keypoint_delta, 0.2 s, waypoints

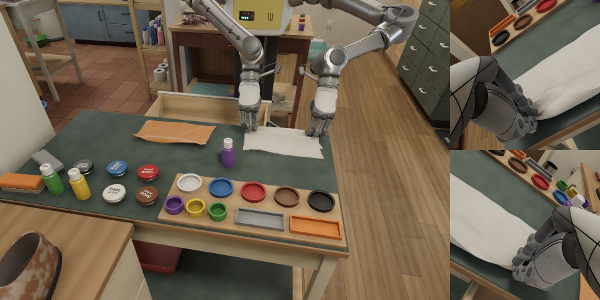R 94 551 808, 5 100 -1, -17 -1 -99, 0, tips 16 37 135, 25 52 135, 7 52 136, -11 51 131. L 289 551 774, -5 100 1, 17 0 99, 0, tips 16 -36 134, 25 -50 134, 7 -51 135, -11 -51 131. Base. Camera 1376, 0 63 78, 100 0 0

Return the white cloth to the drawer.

R500501500500500500500500500t502514496i499493497m499495498r500500500 L500501500501501501501501501t501489496i498505498m500503498 B500500500
